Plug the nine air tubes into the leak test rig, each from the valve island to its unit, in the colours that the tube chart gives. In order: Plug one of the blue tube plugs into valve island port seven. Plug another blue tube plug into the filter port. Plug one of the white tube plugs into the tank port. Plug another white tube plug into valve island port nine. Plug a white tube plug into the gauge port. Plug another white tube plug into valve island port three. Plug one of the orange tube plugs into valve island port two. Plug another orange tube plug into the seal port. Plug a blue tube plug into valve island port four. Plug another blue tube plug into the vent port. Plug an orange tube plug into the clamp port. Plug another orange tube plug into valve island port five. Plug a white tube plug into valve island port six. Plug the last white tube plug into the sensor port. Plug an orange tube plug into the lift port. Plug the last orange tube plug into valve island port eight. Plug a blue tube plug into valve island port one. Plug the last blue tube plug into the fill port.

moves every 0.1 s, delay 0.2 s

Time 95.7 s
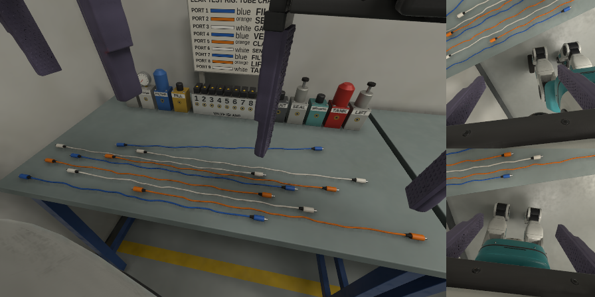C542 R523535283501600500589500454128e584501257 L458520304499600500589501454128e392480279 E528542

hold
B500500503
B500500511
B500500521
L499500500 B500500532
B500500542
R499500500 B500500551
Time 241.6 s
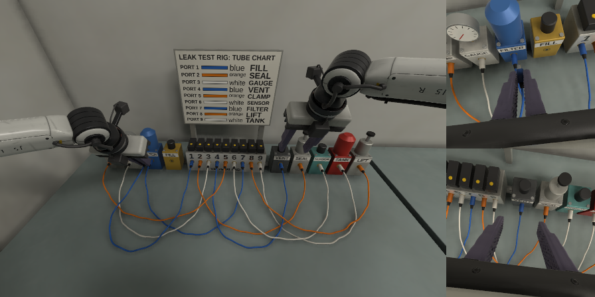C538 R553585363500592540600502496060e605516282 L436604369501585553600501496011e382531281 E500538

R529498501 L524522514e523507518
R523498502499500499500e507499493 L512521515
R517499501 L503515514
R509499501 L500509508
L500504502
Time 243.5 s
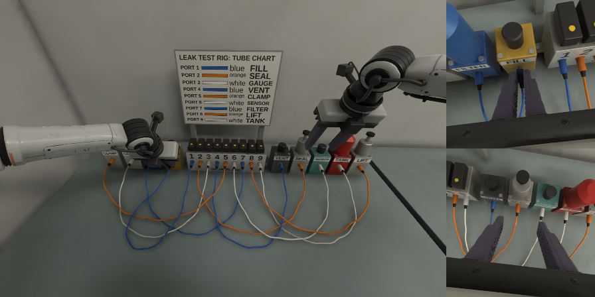C538 R568584364501592539600500496060e611517277 L448616380501585553600501496011e397536292 E500538

L501498511
L501498511
hold
hold
hold
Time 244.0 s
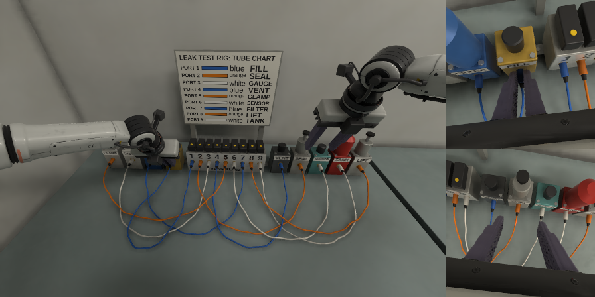C538 R568584364501592539600500496060e611517277 L448616381501586551600501496011e398536293 E500538

hold
L501497510
hold
L502496511
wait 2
L502497508
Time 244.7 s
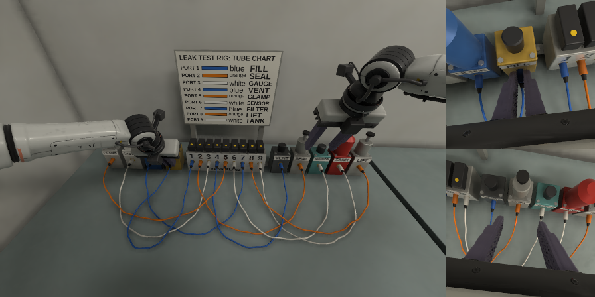C538 R568584364501592539600500496060e611517277 L448616381501586551600501497011e399536293 E500538

L502498505
L502499502
L502500499
hold
R500500500
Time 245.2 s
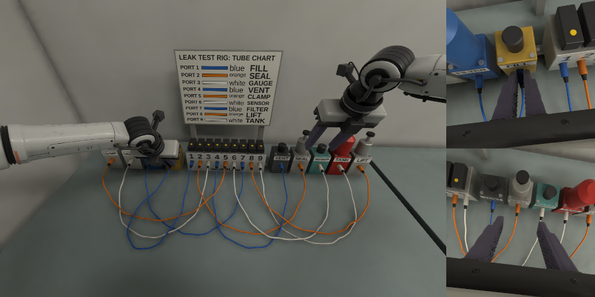C538 R568585364501592538600500496060e611517277 L448616381501585553600501497011e397536292 E500538

hold
hold
L502500498
L502500497
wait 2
L502500496500501500514
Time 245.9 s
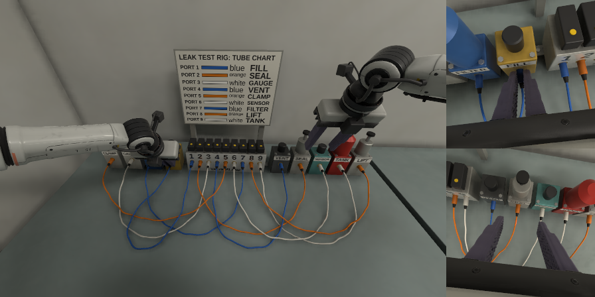C538 R567585364501592538600500496060e611517277 L448616380501584554600501497011e397536291 E500538

L502500496500501500509
hold
hold
hold
hold
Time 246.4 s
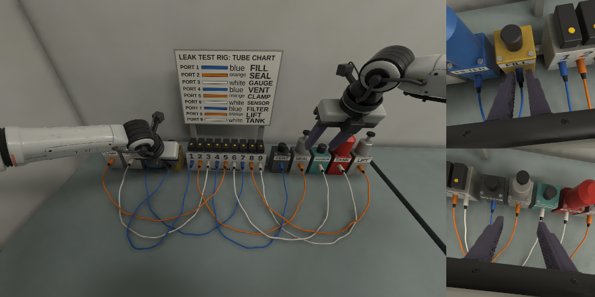C538 R567585364501592538600500496060e611517277 L448616380501584554600501496020e396536292 E500538

hold
hold
R506503501501500500466 L500494495
R512507503502500499500 L500486490
R518513504504500499500 L500479487
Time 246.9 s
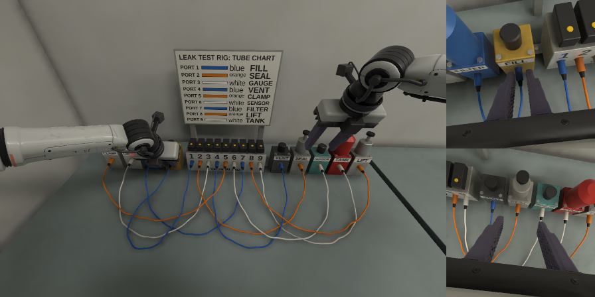C538 R568585364502592539600500496060e611518276 L448615379501584554600501496020e396535291 E500538

R521518504505500500500 L499475486499500500540
R522521505506500500500 L496474489497500500500
R520521507507500500500 L493474494495500500500
R516522508507500500500 L487475497494500500500
R512523508506500500500 L480476498494500500500
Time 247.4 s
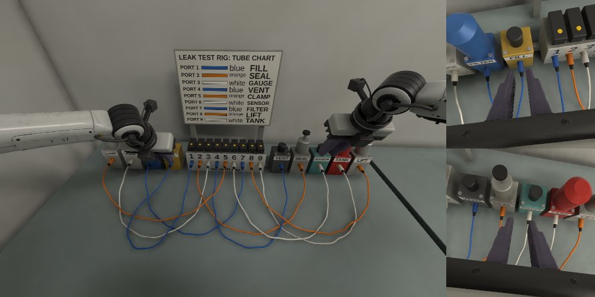C538 R579594367502588548600500496026e617524272 L447602373502586551600501496031e391529288 E500538

R507524509505500500500 L475476497494500500500
R503525509504501500500 L472476497494500501500
R501526508 L468478499494500501500
R501526507501500500500 L466481499494500500500
R500521506 L470485500496499500500
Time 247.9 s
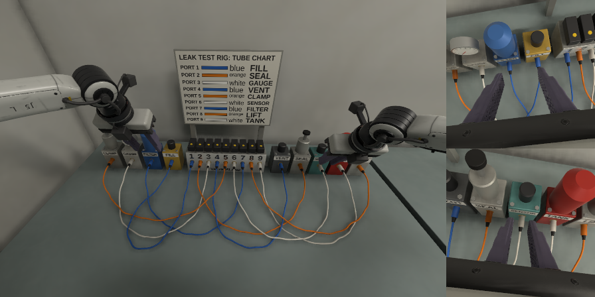C538 R583608371503584554600500495026e618530272 L433589372501591541600501495060e386524283 E500538

R500515506e495502506 L476489500497499500500
L487495499
R500501502
L500500500500500501500
hold
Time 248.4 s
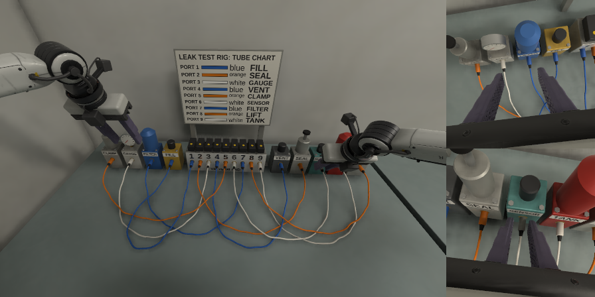C538 R583614374502584555600500495026e616532275 L423584371501593537600500496060e384523280 E500538

hold
R501501500
R502503501
R503504502 L500500500
R502503501
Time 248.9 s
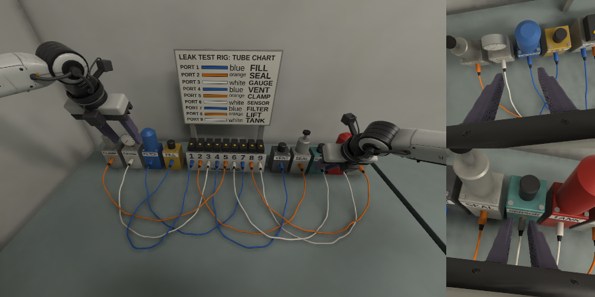C538 R583615374502584555600500495026e616532275 L422584371501593537600501496060e384523280 E500538

hold
hold
hold
R500500500500500500474
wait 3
R500500500
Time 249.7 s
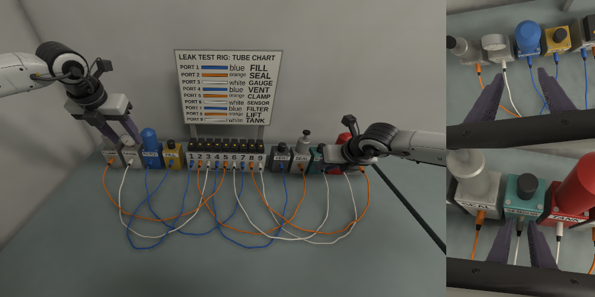C538 R584616374502584555600500496017e616532275 L422584371501593537600501496060e384523280 E500538

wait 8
R501500500
hold
hold
R501500502
R501500504
R501500505
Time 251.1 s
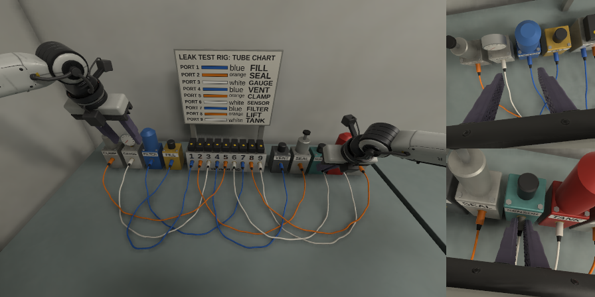C538 R584616374502584554600500496011e616532275 L422584371501593537600501496060e384523280 E500538

R501500507
R501500509
R501500509
hold
R502500509503500499500
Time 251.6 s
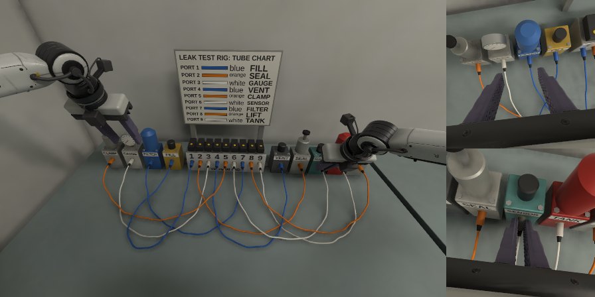C538 R583616375502585553600500496011e615532277 L423583372501593537600501496060e384523281 E500538

hold
hold
R502499511
hold
R502499512
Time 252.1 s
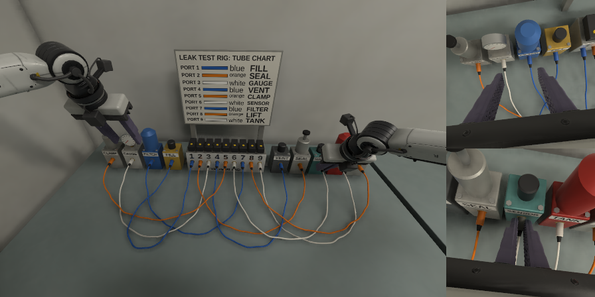C538 R583616375502585553600500496011e615532277 L423583372501593537600501496060e384523281 E500538

R503499513
hold
hold
R503499511
R503500508
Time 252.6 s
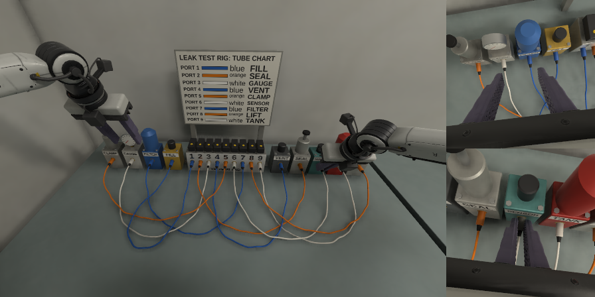C538 R584616375502585552600500496011e614532277 L423583372501593537600501496060e384523281 E500538

R503500506
R503500503
R503500501
R503500500
R503500499
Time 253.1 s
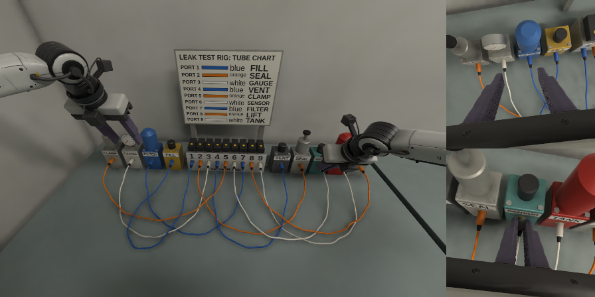C538 R584616374502584555600500496011e616532275 L422584371501593537600501496060e384523280 E500538

hold
hold
R503500499500501499514
R503500499500501499509
hold
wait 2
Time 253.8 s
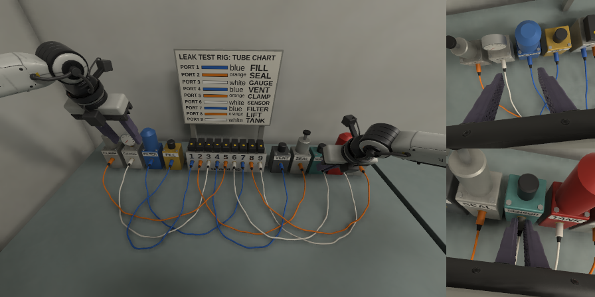C538 R584616374502583555600500496017e616532275 L422584371501593536600501496060e384523280 E500538

hold
hold
hold
R500491494 L500500496500500500520
R500481487 L500500491
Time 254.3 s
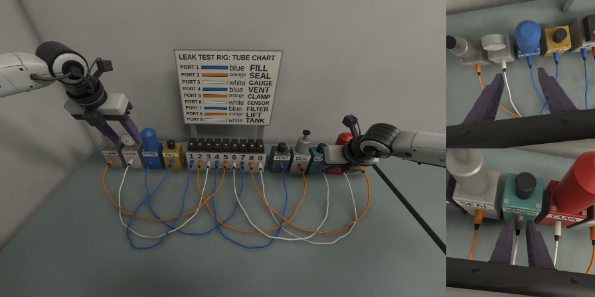C538 R584616374503583555600500495020e616532275 L422584371501593537600501496060e384523280 E500538

R500469481498500500500 L499499486
R499464476496500501540 L498500482
R494462473494500501540 L498500481
R489464471492500500540 L499500482
R485465470491500500540e500482495 L500500483
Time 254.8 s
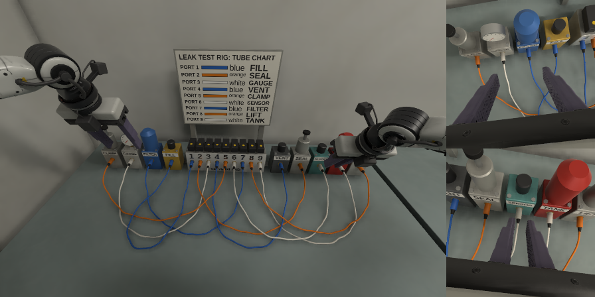C538 R583600363502586551600500495020e622527266 L422584364501593537600501496080e379523275 E500538

R482466471491500500540 L500500484
R482472476492500500526 L500499486
R485480482494500500500 L499499489
R491490491496500500500
R497497497 L500500499
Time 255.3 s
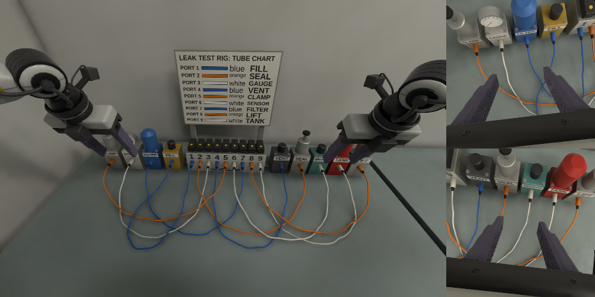C538 R575584350502592540600499495068e621520264 L422584356501593537600501496080e375523270 E500538

hold
hold
hold
hold
hold
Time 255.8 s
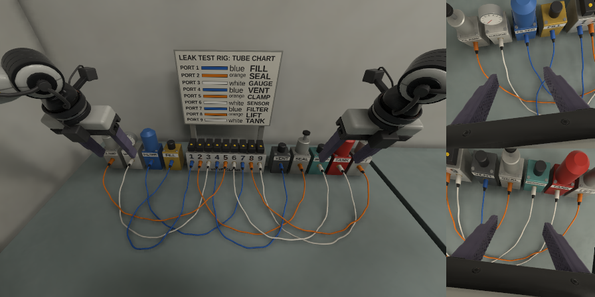C538 R574583349502593538600499495080e621519265 L422584355501593537600501496080e374523270 E500538

hold
hold
hold
hold
hold
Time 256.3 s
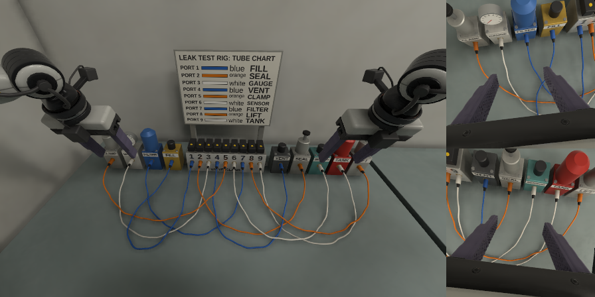C538 R574583349502593538600499495080e620519265 L422584355501593536600501496080e374523270 E500538

done
